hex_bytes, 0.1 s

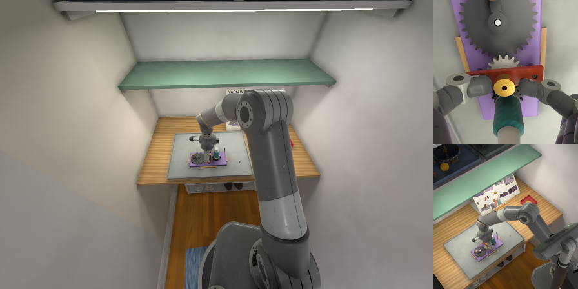R -51 726 548, 0 100 0, 10 0 99, 30, tips 0 -28 158, 30 110 169, 0 25 159, -30 104 173. Base. Camera 787, 0 75 66, 100 0 0

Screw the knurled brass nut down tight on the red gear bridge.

80380080A801800564D8D8008008008008107F18007E08008008327D3800800800
